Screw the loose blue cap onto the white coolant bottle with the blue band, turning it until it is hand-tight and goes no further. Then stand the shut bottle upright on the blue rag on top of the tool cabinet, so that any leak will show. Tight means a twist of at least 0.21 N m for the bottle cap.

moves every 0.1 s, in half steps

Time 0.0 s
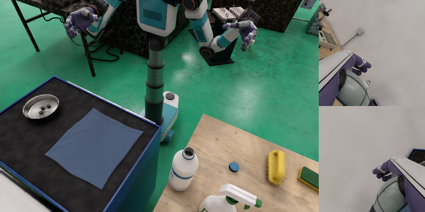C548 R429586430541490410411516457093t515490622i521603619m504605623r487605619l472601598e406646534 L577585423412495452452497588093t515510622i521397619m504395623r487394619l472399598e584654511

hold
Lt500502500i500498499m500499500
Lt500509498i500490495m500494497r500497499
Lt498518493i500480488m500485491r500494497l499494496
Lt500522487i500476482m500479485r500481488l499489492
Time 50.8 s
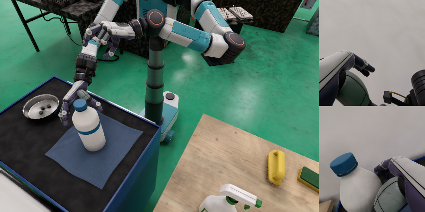C548 R439635355552550431420500440093t514484619i521609616m504611620r487611616l472607595e421628485 L451590394439567459564573525070t515495622i524411623m506410623r492469578l482468570e576598421

R454472565t500498499i500502499m500501499r500502499l500501499 L564492494500488500500
R454466577502502502500t500495498i500505497m500504497r500505497l500504497e440512558 L570492492500488500500
R458462589504508502500t498495498i500504497m500504497r500504497l500504497e442510563 L572490492500488500500
R466458595506512502500 L572492492500488500500
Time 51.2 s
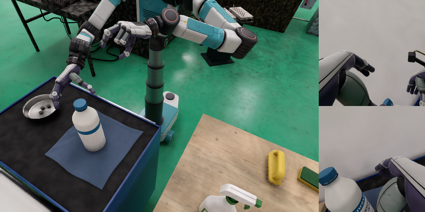C548 R429629371550551430419500442093t515480617i521614613m504615617r487616614l472611592e409631498 L465588392442567454561573530070t515495622i524411623m506410623r492469578l482468570e589595427

R474460595506514504500t501498499m500502499 L572492494500486500500
R480464586506514504500 L570492494500488500500
R484470574506512504500 L562494492500490498500
R488476558506508502500 L550494493500490498500
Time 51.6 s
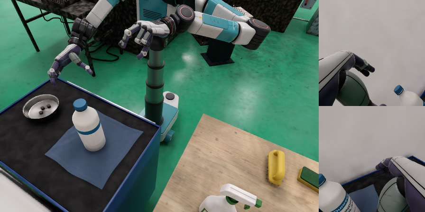C548 R422620393540556427412500452093t515477616i521615611m504617615r487618612l472613590e402633509 L483587390448567448558573536070t515495622i524411623m506410623r492469578l482468570e602590435

R491484540504506502500e481494520 L534496497
R495492520 L516498498500498500500
hold
hold
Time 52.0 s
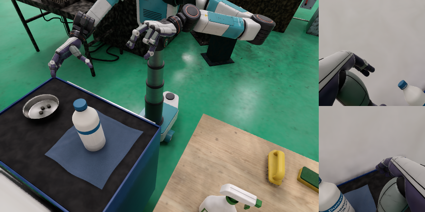C548 R421618398537558427411500455093t515477616i521616611m504617615r487618612l472613590e400633511 L488586389449567446557573538070t515495622i524411623m506410623r492469578l482468570e606587439

hold
L500498502
hold
hold
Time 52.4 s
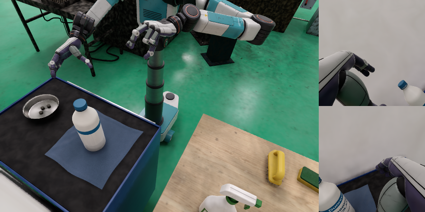C548 R421618398537558427411500454093t515477616i521616611m504617615r487618612l472613590e400632511 L487586389449567446557573538070t515495622i524411623m506410623r492469578l482468570e606587438

hold
hold
hold
hold
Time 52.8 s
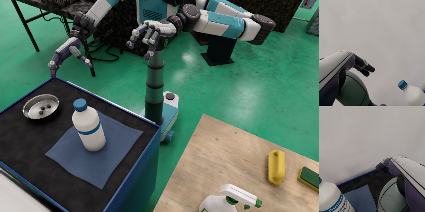C548 R421618398537558427411500454093t515477616i521616611m504617615r487618612l472613590e400632511 L487586389449567446557573538070t515495622i524411623m506410623r492469578l482468570e606587438

done
